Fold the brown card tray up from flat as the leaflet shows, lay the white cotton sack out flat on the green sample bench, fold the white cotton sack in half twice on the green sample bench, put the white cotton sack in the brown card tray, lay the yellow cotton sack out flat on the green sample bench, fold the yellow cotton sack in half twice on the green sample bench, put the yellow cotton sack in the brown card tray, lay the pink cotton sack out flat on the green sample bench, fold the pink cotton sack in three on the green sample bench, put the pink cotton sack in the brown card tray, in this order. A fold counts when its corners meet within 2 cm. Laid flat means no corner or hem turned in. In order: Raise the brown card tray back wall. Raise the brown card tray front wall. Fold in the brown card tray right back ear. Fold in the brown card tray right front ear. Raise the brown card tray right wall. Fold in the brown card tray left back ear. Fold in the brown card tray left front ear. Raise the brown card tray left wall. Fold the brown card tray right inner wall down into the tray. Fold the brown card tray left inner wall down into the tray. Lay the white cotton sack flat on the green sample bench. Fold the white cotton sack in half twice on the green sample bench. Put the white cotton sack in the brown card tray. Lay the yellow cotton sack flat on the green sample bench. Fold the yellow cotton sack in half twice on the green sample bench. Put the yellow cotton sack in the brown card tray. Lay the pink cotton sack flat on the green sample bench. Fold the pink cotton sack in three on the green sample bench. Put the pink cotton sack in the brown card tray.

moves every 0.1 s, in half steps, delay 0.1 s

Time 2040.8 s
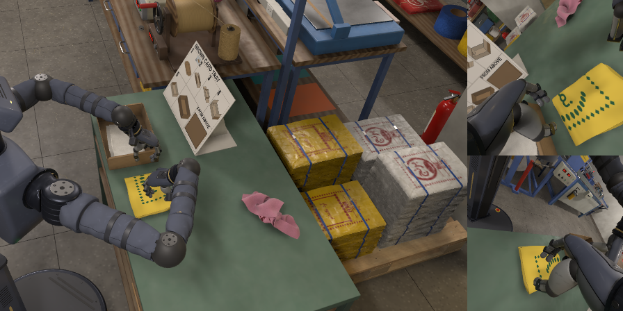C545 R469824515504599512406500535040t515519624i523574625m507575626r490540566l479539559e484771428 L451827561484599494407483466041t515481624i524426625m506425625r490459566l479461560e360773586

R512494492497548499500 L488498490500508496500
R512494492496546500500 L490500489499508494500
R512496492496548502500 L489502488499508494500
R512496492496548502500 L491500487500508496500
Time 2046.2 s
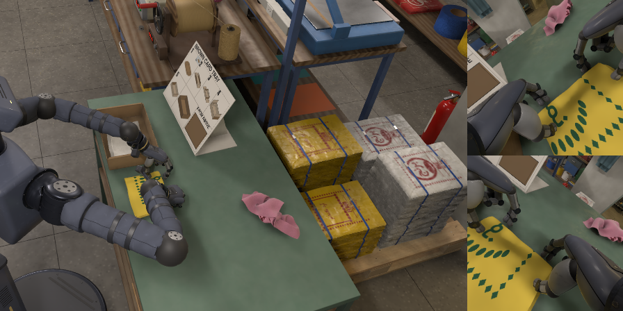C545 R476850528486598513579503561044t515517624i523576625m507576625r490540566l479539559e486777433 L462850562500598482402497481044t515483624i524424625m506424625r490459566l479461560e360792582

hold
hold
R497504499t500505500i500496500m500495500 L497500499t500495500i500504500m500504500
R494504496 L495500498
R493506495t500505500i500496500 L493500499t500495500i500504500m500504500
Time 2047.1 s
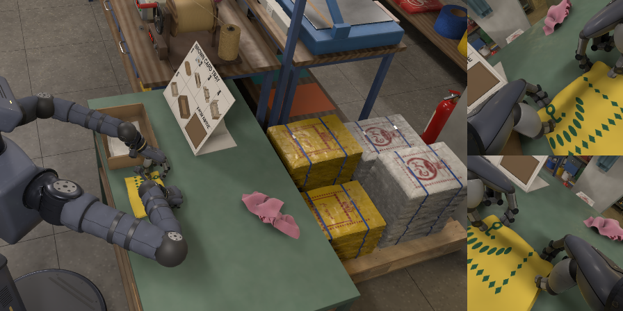C545 R474850527486598513579503561030t515525624i523569625m507569625r490540566l479539559e486778432 L460850561500598482402497481030t515475624i524430625m506431625r490459566l479461560e358792583

R493504495t500503500i500496500m500496500 L493502499t500496500m500504500
R495506494i500495500m500496500 L493504499t500496500i500504500m500504500
R495506494t500503500i500495500m500496500 L493504499t500496500i500504500m500504500
R493506495i500495500m500496501 L493504499t500496500i500504500m500504500
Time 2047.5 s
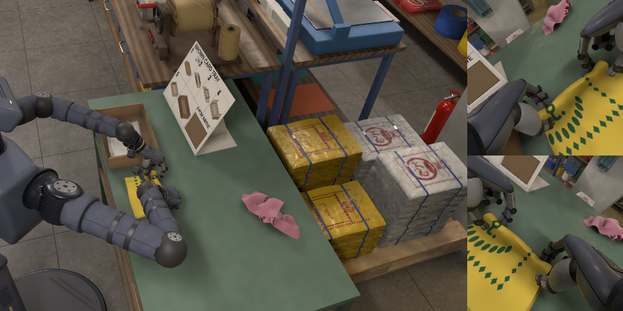C545 R473850526486598513579503561022t516528624i524566626m507565625r490540566l479539559e485777432 L459850561501598482402497482021t515471624i524434625m506436625r490459566l479461560e357792584

R493506495t499503500i500494499m500496500 L493504499t500496500i500505500m500504500
R493506495t499503500i500494499m500495500 L493506499t499496500i500504500m500504500
Ri500494500m500495500 Lt499496500i499505500m500505500
Rt499503500m500495500 L498506501t499495500i499506500m500505500
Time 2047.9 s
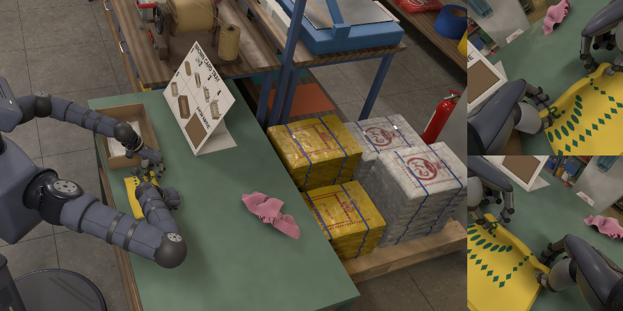C545 R472850526486598513579503561013t516532624i524560625m507560625r490540566l479539559e485777431 L458850560501598482402497482014t516467625i524438626m506439625r490459566l479461560e356792585

Ri500495500m500495500 Lt499494500i499506500m500506500
Rt499503501i500493500m500494500 Lt499498499i500508499m500506499
Rt499504500 Lt500496499i500506499m500502499
Rt499505500i499492499m499494500 Lt500489497i499507498m499505498r500500499l500500499
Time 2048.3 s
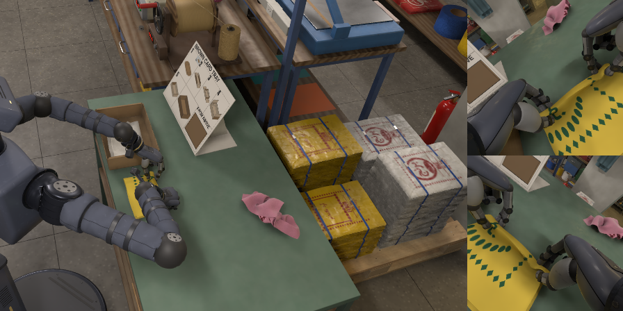C545 R472850526486598514579503561008t516532625i525555627m507555626r490540566l479539559e485777431 L458850560501598482402497482013t515469626i525441627m507442626r490459566l479461560e356792585

Rt499507499i499492498m499493499 Lt501484496i498507497m499506497r500500497l500500497
Rt499503499m499492499 Lt501482495i498509497m499507497l501500497
Rt499508498m500496498 Lr500500497
Rt500514496i497493497m499493496r500501498l500500498 Lt502479493i497511496m500509496r500500497l501499497
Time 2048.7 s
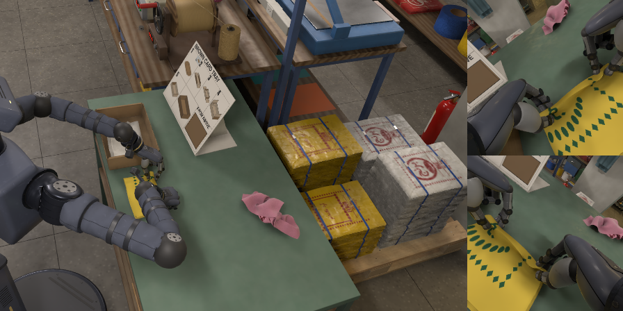C545 R472850526486598514579503561004t516532625i525550626m506551627r490540566l479539559e485777431 L457850560501598482402497482011t515467625i525441626m506442626r490459563l479461557e356792585

Rt501522493i496489496m499491494r500500497l501500497 Lt502476491i497513495m500511495
R501506497t502528490i495487495m498487493 L501504502t503478491i497513495r500500497l500500498
R501504497i495486494r500500497l501501497 L500502504m499512494r499500497l500500498
R501494497r500500497 L500492504l500500498
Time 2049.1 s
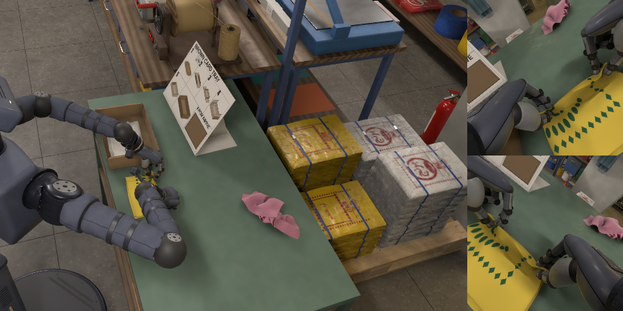C545 R471850526486598514579503561000t516535625i524550626m503551626r490540563l479539557e485777431 L457850560500598482402497482002t515459624i525443626m507443626r491459560l479460554e356792585

R501474497l500500498 L499472503r500499498l500499498
R501460497r500500497l500500498 L499456503r500499498
R499460498l500500498 L499456503l500499499
R499470498m503490494r500501497l500501498 L500466504r500499499l500499499
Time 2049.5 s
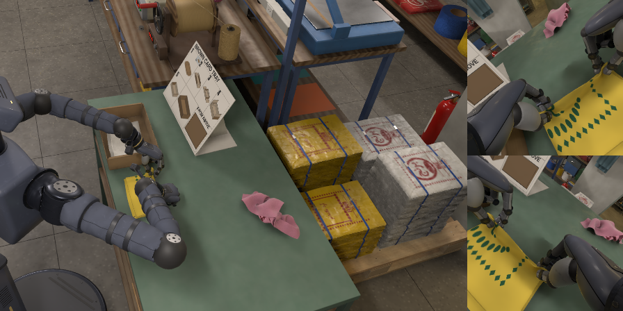C545 R471844526486598513579503561000t515535625i522550625m502549625r491540559l479540554e485776430 L457844560500598482402497482001t515459623i525443626m508443626r490459557l479459552e356790586

R502484499l500501498 L502482504
R502496499 Lr500499499l500499499
Rr499501499l500501499 Lr499499499
hold
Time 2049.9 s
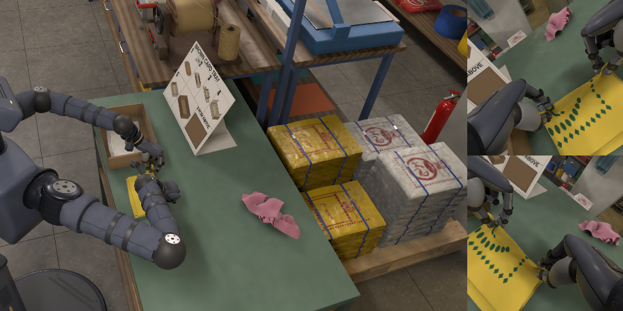C545 R472841526486598513579503561000t515535625i522550625m502549625r490541557l478541551e485775429 L458841560500598482402497482001t515459623i525443626m508443626r490458556l478458551e356788586

Rr499501499
Rr500502499
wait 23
R501492502 L501490506
R503482505498500501500 L503480510499502503500
R505472509496500502500 L504470516
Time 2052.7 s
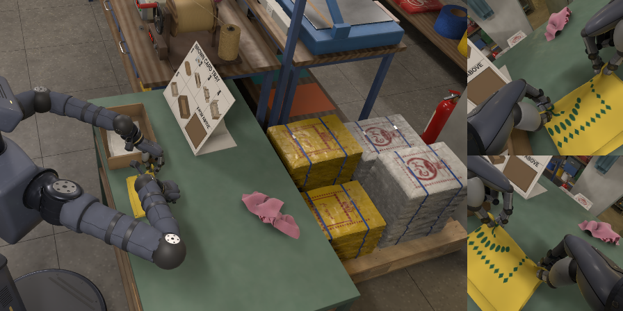C545 R472841526486598513579503561000t515535625i522550625m502549625r490543556l478541551e485775429 L458841560500598482402497482001t515459623i525443626m508443626r489457556l478458551e356788586

R506468512495498503500 L506466517499502503500
R505470511 L505468518500500504500
R505478506496500502500 L505476513500500504500
R504488503 L502486508
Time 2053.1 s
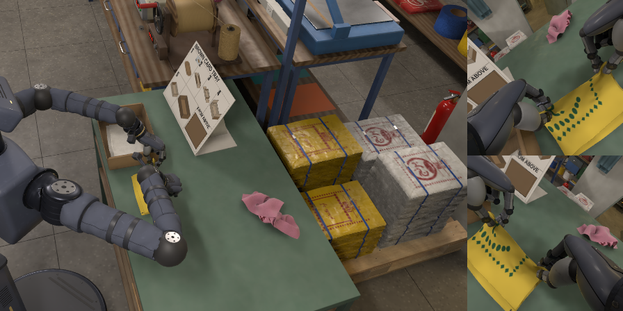C545 R472835528484598511579506562000t515535625i522550625m502549625r490543556l478541551e485774431 L459835563498598481402494483001t515459623i525443626m508443626r489457556l478458551e357784586

hold
hold
hold
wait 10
R496480500 L495476507e495482507
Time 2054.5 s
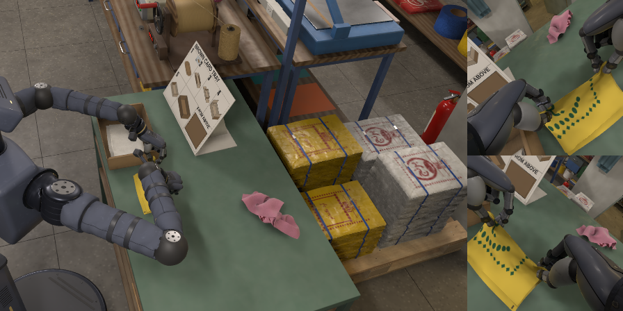C545 R473833529484598510579507561000t515535625i522550625m502549625r490543556l478541551e486774431 L459833563496598481402493483001t515459623i525443626m508443626r489457556l478458551e358783586

R490456503 L489452510e490470512
R481430507 L480428513500500500500e486460516
R471416513 L470414515e479454520
R449418519499500503500e515484551 L453416522499500503500
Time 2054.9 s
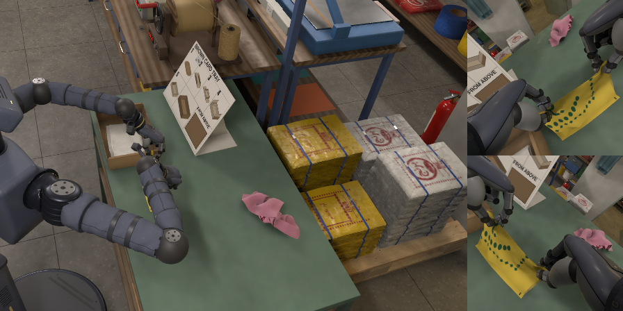C545 R471824530484598510579507561000t515535625i522550625m502549625r490543556l478541551e486773433 L457825564496598481402493483001t515459623i525443626m508443626r489457556l478458551e356778588

R434430525496502506500 L437424530498502505500
R426440531496502506500 L426436535496502506500
R422450535496502506500 L423446539496502506500
R418466542 L421462547
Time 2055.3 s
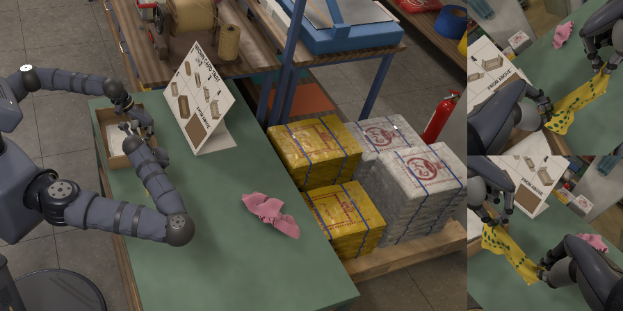C545 R458808535480598509579510560000t515535625i522550625m502549625r490543556l478541551e490770447 L444809570493598480402490484001t515459623i525443626m508443626r489457556l478458551e346770594

R417484549497500504500 L415480554497502504500
R416496556 L414492560497500504500
R414500560e477488626 L413496562497500504500e418502515
R414502560499500503500e467484620 L413498562e417496513
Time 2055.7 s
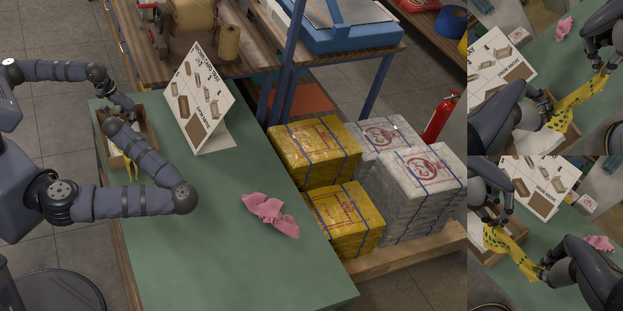C545 R440804546478597508579513560000t515535625i522550625m502549625r490543556l478541551e490768473 L427804580490597479402487485001t515459623i525443626m508443626r489457556l478458551e330770599

R415502557e461490612 L413498562499500503500e420500510
R415504557499500503500e450492609 L415500561500500504500
R415506559e446476597 L415502561
R417512558499500503500e443472585 L415508561
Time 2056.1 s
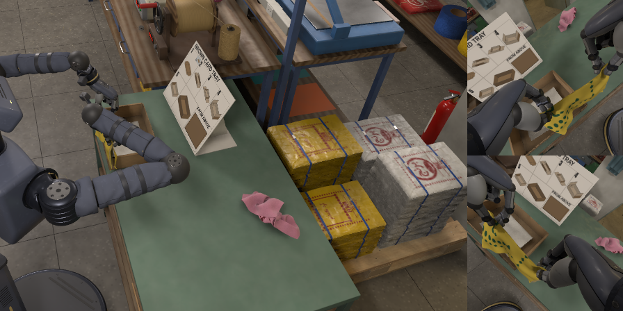C545 R421804559477597507579515559000t515535625i522550625m502549625r490543556l478541551e481765499 L408804594488597478402485485001t515459623i525443626m508443626r489457556l478458551e312770601

R416516556 L412512561499500503500
R416516556 L414512560
R420520554499498503500 L417518558
R436532542 L434528547
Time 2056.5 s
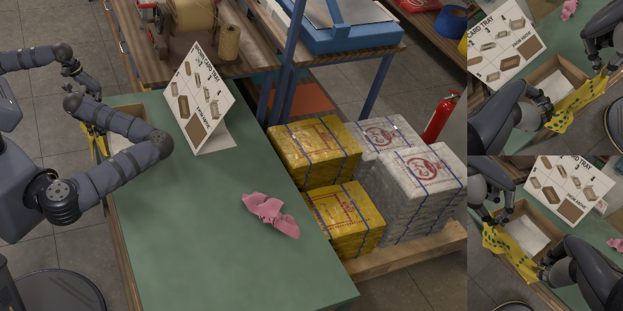C545 R403807571476597507579516559000t515535625i522550625m502549625r490543556l478541551e467762517 L390807606487597478403483485001t515459623i525443626m508443626r489457556l478458551e296773600

R457540526501500502500 L453536531
R479540511 L476536514
R495534503 L492530506
R502522499 L499516503
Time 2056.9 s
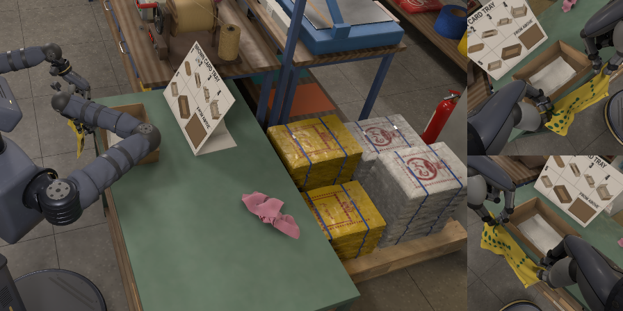C545 R392814578475597506579517559000t515535625i522550625m502549625r490543556l478541551e458766526 L379814613487597477403483485001t515459623i525443626m508443626r489457556l478458551e288776597

hold
L499498503500500500500
hold
hold
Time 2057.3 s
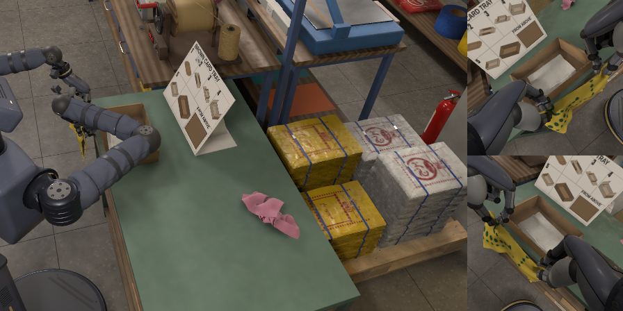C545 R392816578475596507579517559000t515535625i522550625m502549625r490543556l478541551e457768526 L379816613487596477403483485001t515459623i525443626m508443626r489457556l478458551e287777597

R504502498
hold
hold
hold
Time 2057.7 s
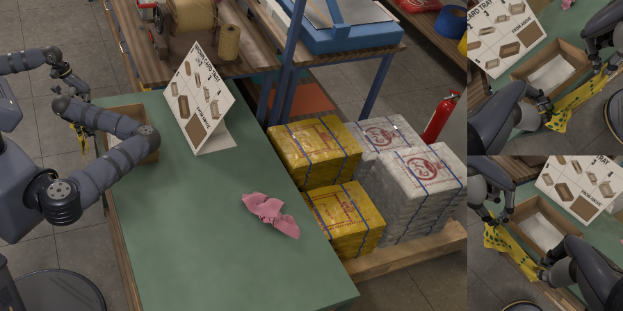C545 R392816578474596507579517559000t515535625i522550625m502549625r490543556l478541551e458768526 L379816613487596477403483485001t515459623i525443626m508443626r489457556l478458551e287777597

hold
hold
hold
hold
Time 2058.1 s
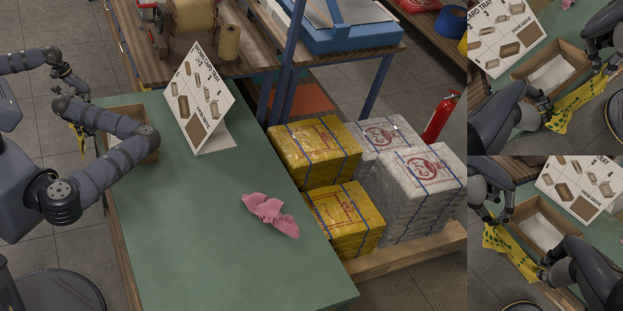C545 R392816578474596507579517559000t515535625i522550625m502549625r490543556l478541551e458768526 L379816613487596477403483485001t515459623i525443626m508443626r489457556l478458551e287777597

hold
hold
hold
hold
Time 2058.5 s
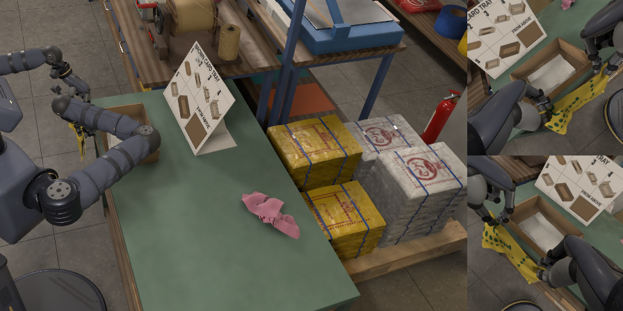C545 R392816578475596507579517559000t515535625i522550625m502549625r490543556l478541551e458768526 L379816613487596477403483485001t515459623i525443626m508443626r489457556l478458551e287777597

hold
hold
hold
hold
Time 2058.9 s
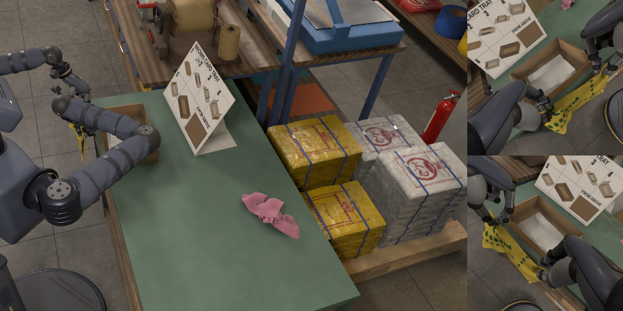C545 R392816578474596507579517559000t515535625i522550625m502549625r490543556l478541551e458768526 L379816613487596477403483485001t515459623i525443626m508443626r489457556l478458551e287777597

hold
hold
hold
hold
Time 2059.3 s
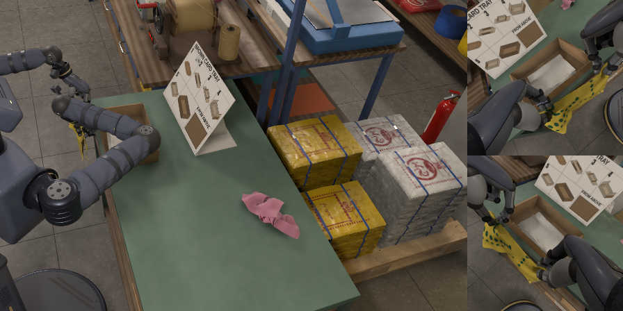C545 R392816578474596507579517559000t515535625i522550625m502549625r490543556l478541551e458768526 L379816613487596477403483485001t515459623i525443626m508443626r489457556l478458551e288777597

R514508502 L510504506
R527514509501500497500e515500490 L524512512501500497500
R543522514502500495500e520502486 L540520518504500494500
R554530517503500492500e526506480 L551524521505500493500
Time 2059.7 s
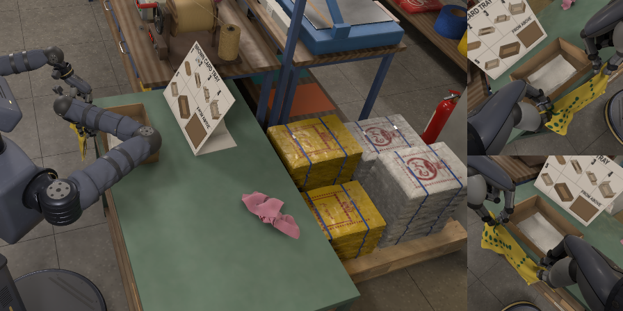C545 R394818579475597507579516559000t515535625i522550625m502549625r490543556l478541551e459768525 L381818614487596477402483485001t515459623i525443626m508443626r489457556l478458551e290777598

R562532520503498492500e528508477 L557528525504500491500
R566528525504498491500 L564524528503500489500
R569528525503500489500 L566524527505500488500e551510508
R570530523504500487500 L566524527505498488500
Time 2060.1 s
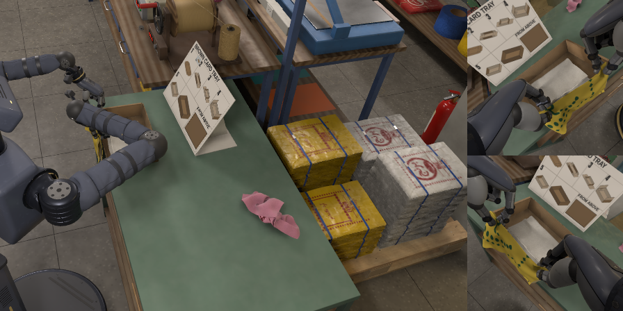C545 R406823584481598509579509560000t515535625i522550625m502549625r490543556l478541551e464769521 L394824619493598479402490486001t515459623i525443626m508443626r489457556l478458551e299781599

R567530522506500486500 L563524526506498486500
R565530521505500484500 L560526525509500482500
R563530522507500483500 L557528525508500480500
R560532521508500480500e507504492 L555528524508498480500
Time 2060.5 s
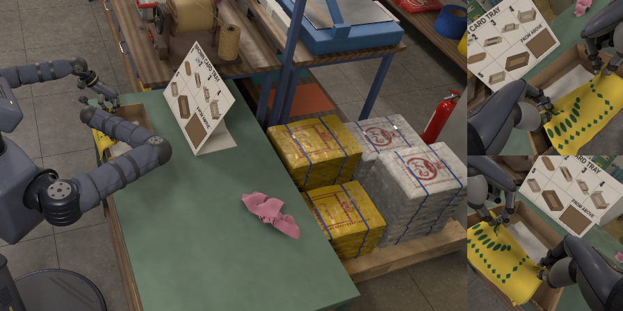C545 R420829589491599513580499560000t515535625i522550625m502549625r490543556l478541551e467771517 L408829624503599483401500485001t515459623i525443626m508443626r489457556l478458551e309785600

R555530519508500480500 L550526524510498479500
R551528517508500480500 L546526519510500479500
R545530513508498480500 L540526518508500480500
R542530512506498481500 L538526517509500482500
